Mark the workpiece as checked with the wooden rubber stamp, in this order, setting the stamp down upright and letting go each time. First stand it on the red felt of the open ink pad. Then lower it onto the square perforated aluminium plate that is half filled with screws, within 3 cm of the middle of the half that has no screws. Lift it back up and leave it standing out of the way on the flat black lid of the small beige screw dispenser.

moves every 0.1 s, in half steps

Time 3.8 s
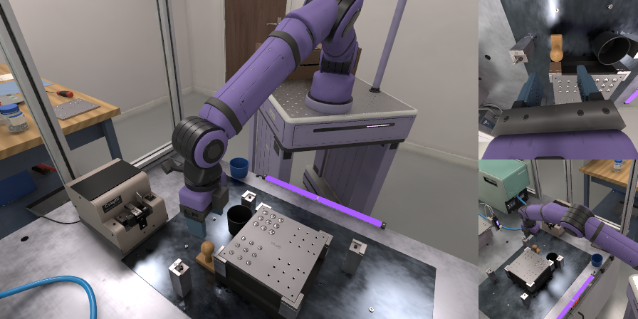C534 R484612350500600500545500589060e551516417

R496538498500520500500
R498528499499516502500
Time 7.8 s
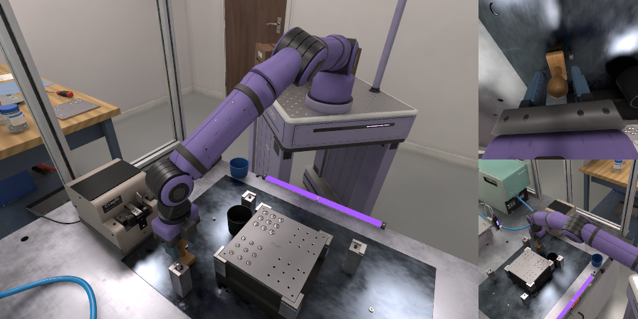C534 R467637354500600500557500582044e536540417

hold
R501498503498500499492
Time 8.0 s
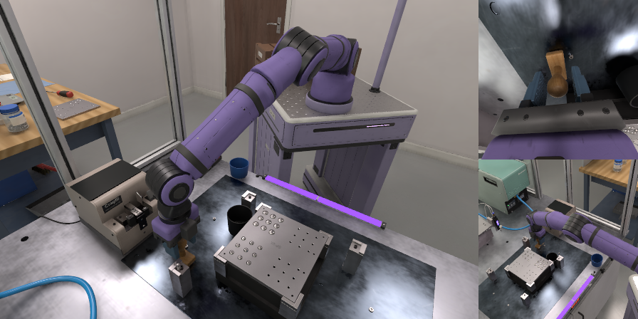C534 R467636354500600500557500582036e536540417

hold
R501496503500500500492
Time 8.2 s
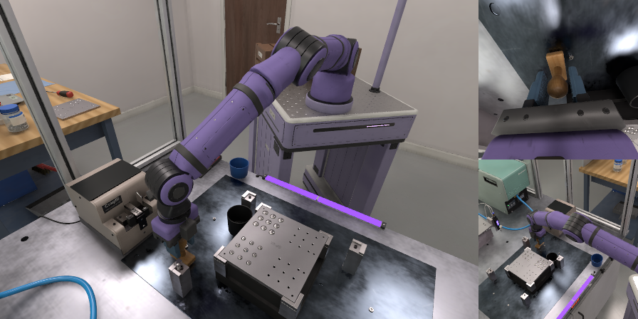C534 R467637354501600500557500582036e536540417

hold
R502496501500500500492
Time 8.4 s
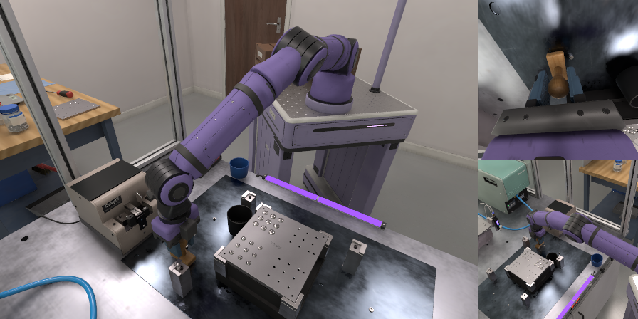C534 R467636354501600500557500582030e536540417

hold
R501496503500500500492
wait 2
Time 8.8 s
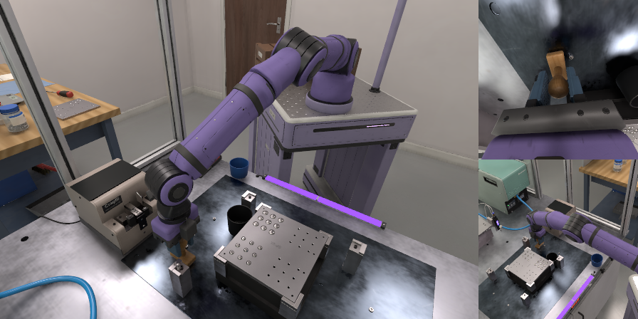C534 R467636354501600500557499582030e536540417

hold
R501492503
R501484503
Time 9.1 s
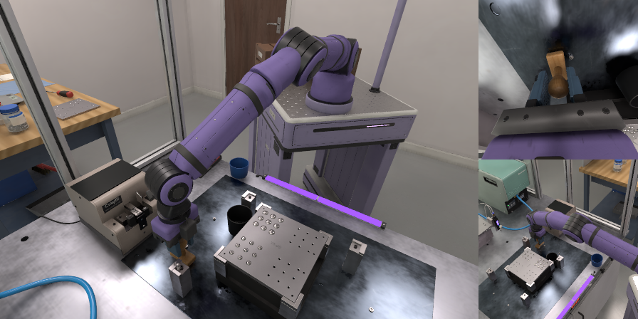C534 R467636354501600500557499582030e536540417

R503474504
R503464504
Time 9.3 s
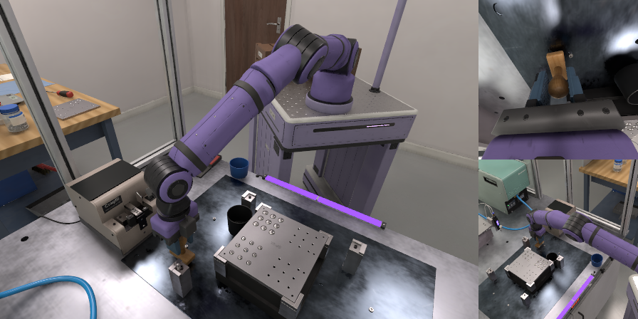C534 R467634354501600500557500582030e536538417

R502454505500498500500
R501446510
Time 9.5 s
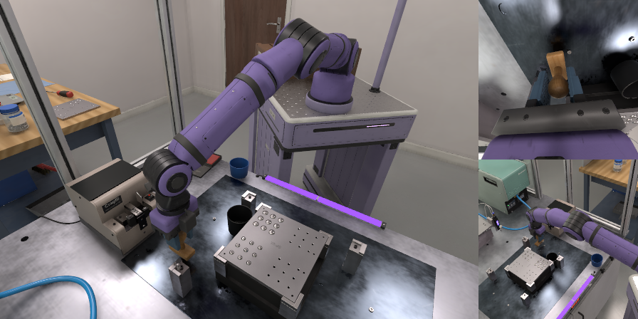C534 R467629354501600500556500583030e537535417

R503438520
R505432532500498500500
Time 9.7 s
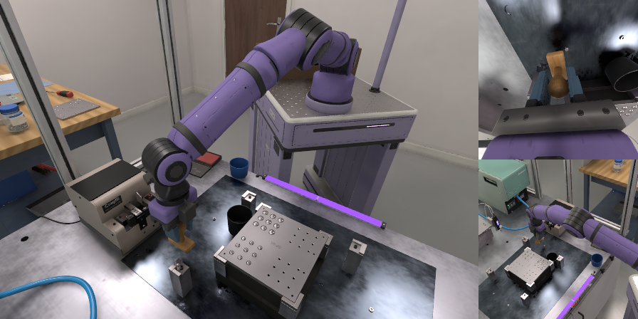C534 R467623356501600500556500583030e538529418

R506434556
R505442574500498500500
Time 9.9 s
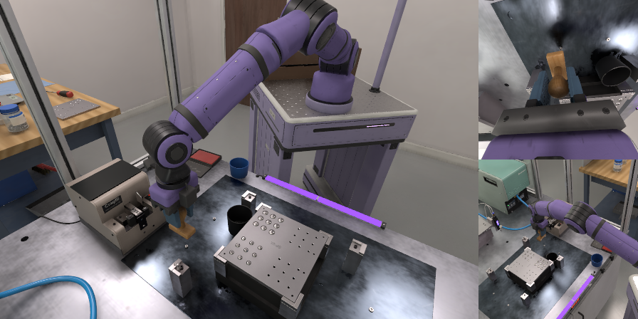C534 R468618359501600500555500583030e540520421

R505450587500498500500
R506460594500496500500
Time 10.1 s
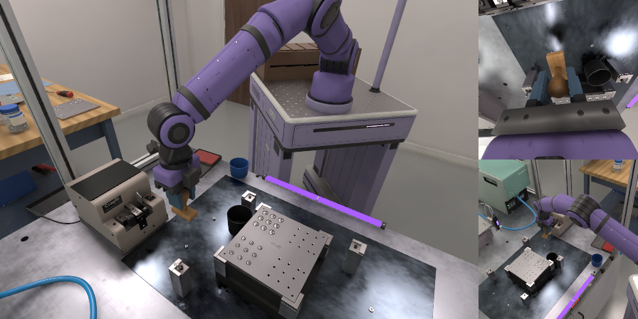C534 R468611370501600500555500584030e542510424

R504470598
R501478598
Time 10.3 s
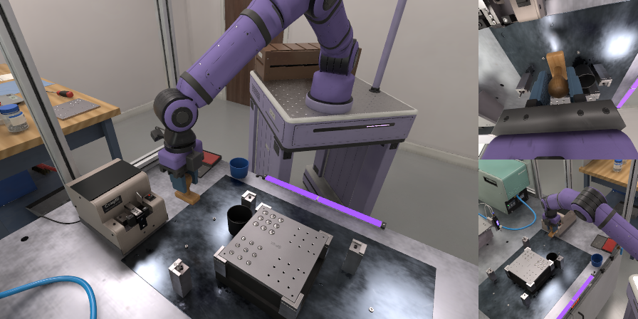C534 R469608381500600499553500585030e542502429

R498486599502498501500
R498490599
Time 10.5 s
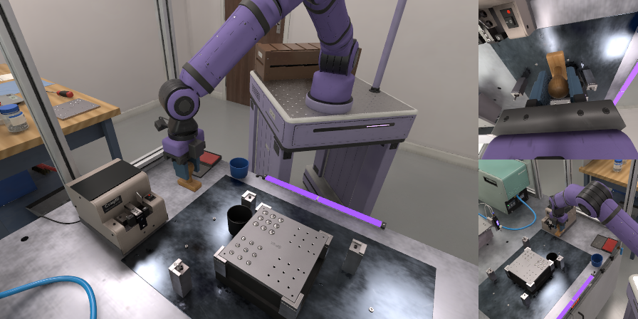C534 R468607389500600499553500585030e542496433

R502494601500496500500
R503496599
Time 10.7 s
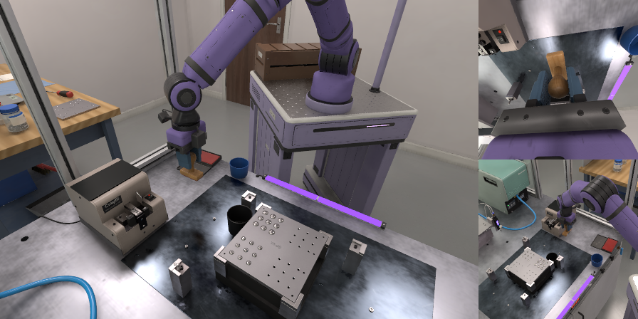C534 R468607402500600500552500586030e542491438

R501496598
R502496597500498500500
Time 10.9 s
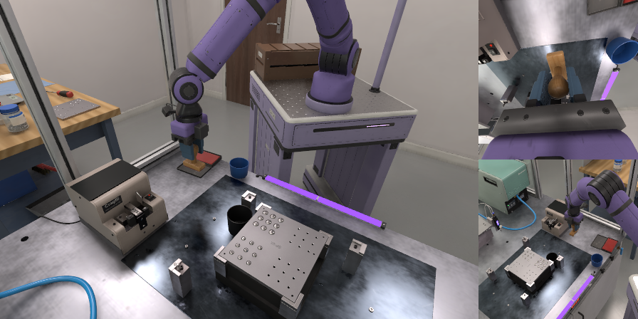C534 R468607412500600499551500586030e540487443

R503498599
R502502601500498500500
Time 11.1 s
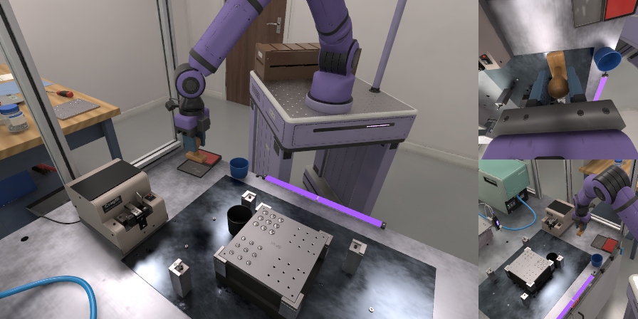C534 R469607420500600499550501586030e539483448

R500506600500496500500
R498508599
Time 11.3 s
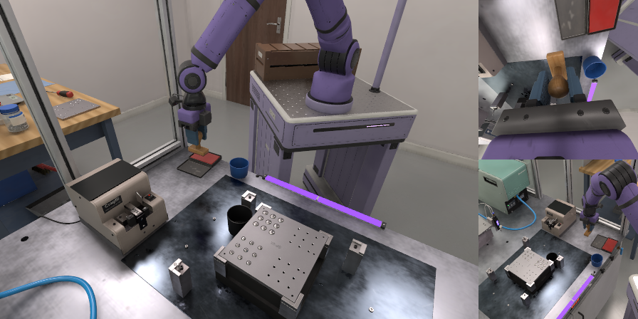C534 R468608434500600499549501587030e537481453

R499512598501498498500
R500518600
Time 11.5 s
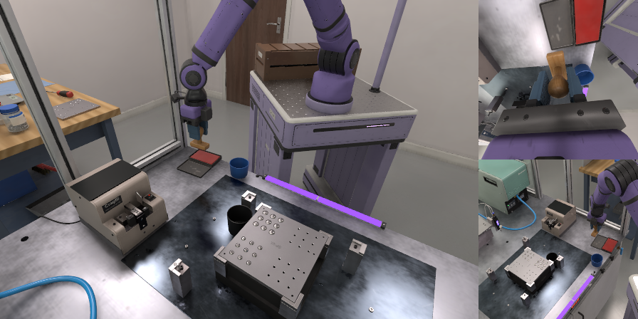C534 R468609444501600499549500587030e534479458

R503524591502498501500
R504530580
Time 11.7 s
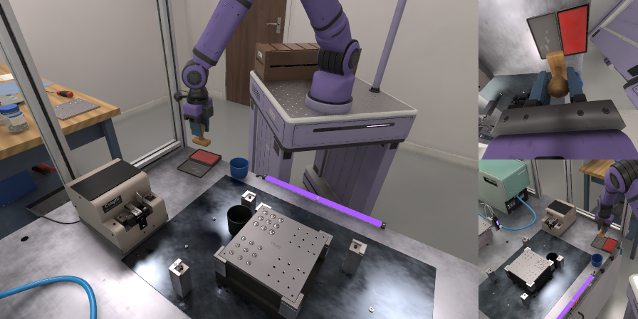C534 R468612454500600500548500588030e531479462

R504538559500498500500
R502544547
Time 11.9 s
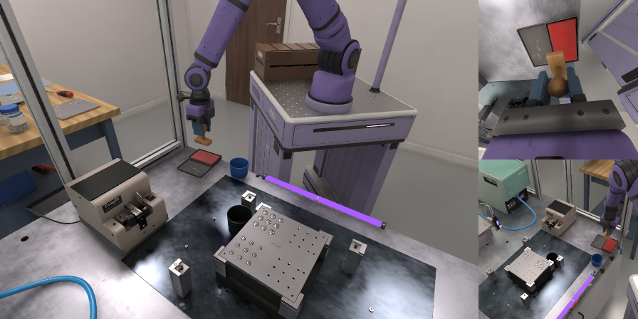C534 R468615460500600500548500588030e527480465

R503542529500498500500
R503540515
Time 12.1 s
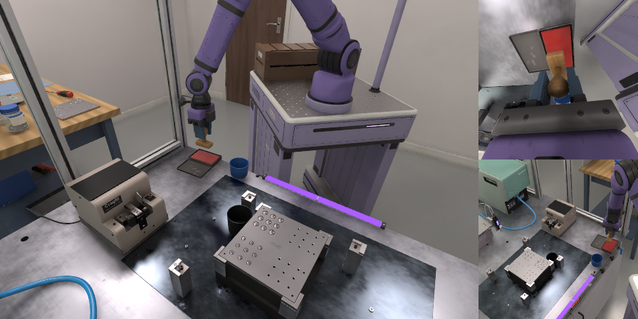C534 R469621464501600500547500588030e523483466

R503534506
R501526503499498502500
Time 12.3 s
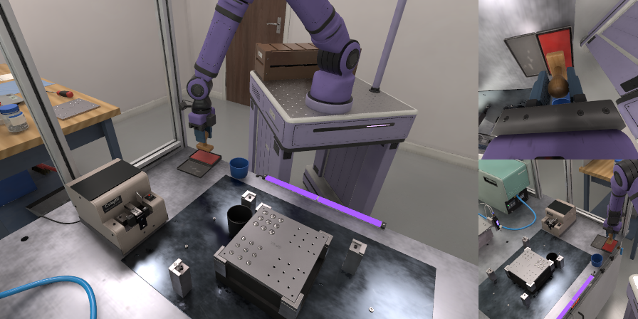C534 R469625465501600500547500588030e520485466

R502516501
R501508503
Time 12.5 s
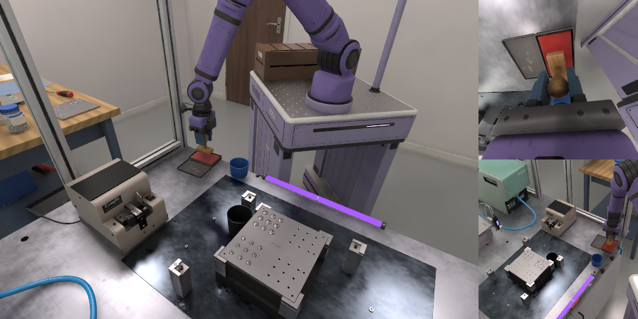C534 R469628465500600500546500589030e519486466

R501502503
hold
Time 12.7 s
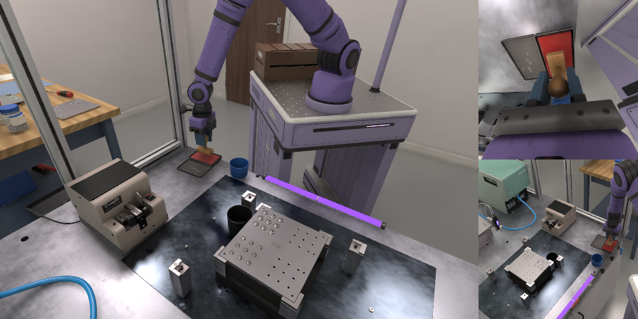C534 R469629465500600500546500589030e519487466

hold
R502502501
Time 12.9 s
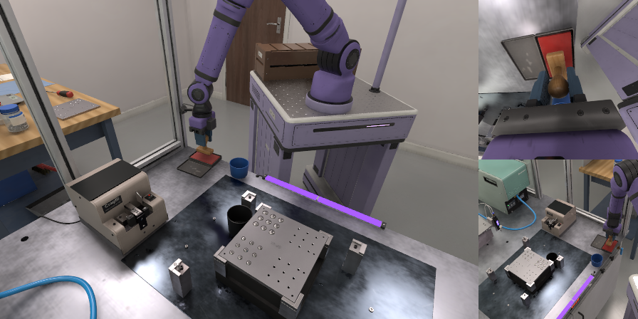C534 R469629465500600500546500589030e518487467

R501506503
R501512503
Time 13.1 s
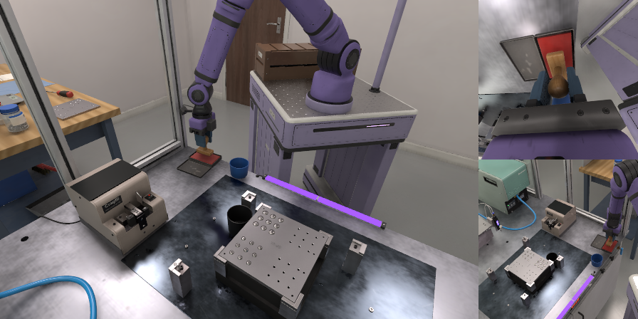C534 R469630465500600500546500589030e518488466

R501514503
R502514501
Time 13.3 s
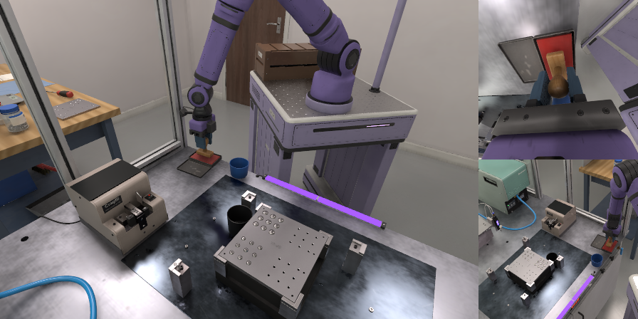C534 R469632465500600500546500589030e517489466

R502512501
R502510501
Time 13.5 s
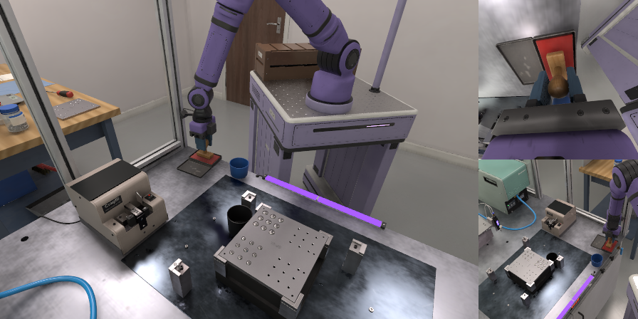C534 R469633465500600500546500589030e516490466

R501508503
R503504504
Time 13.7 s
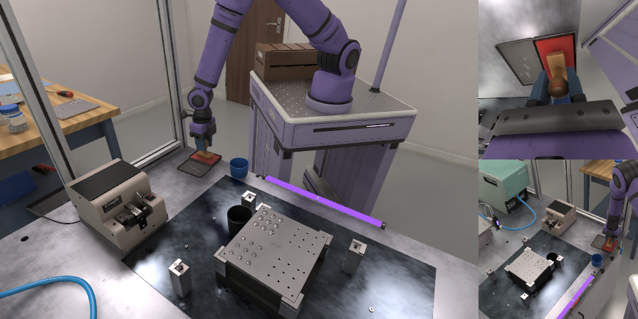C534 R469634465500600500546500589030e515491466

hold
hold
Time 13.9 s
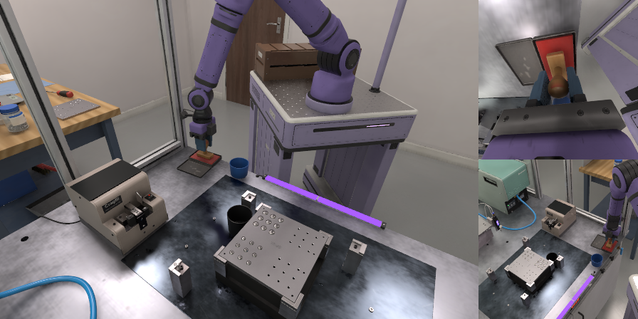C534 R469634465500600500546500589030e515491466

R503504504500500500540
hold
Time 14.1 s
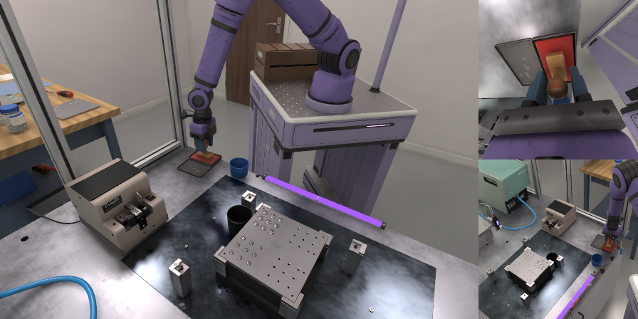C534 R469634465500600500546500589040e515491466

hold
hold
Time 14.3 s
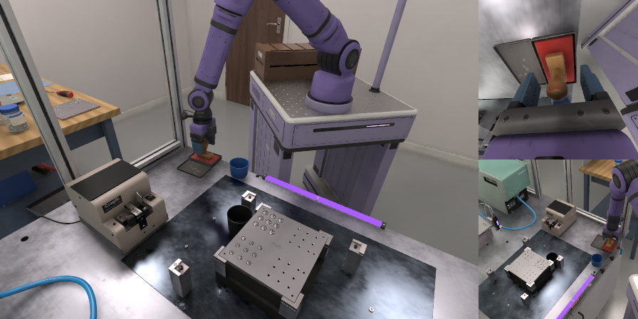C534 R469635465500600500546500589070e515491466

hold
hold
hold
hold
hold
hold
hold
hold
R502498501
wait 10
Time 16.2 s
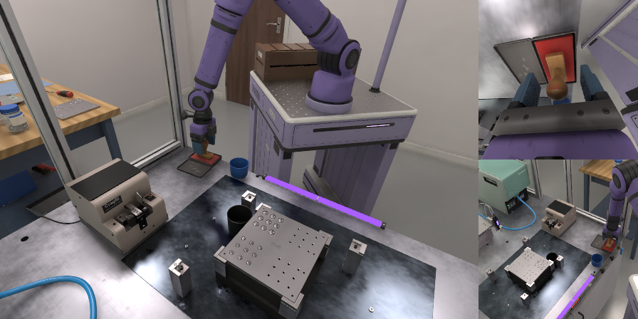C534 R469635465500600500546500589070e515491466

R501498503500500500492
hold
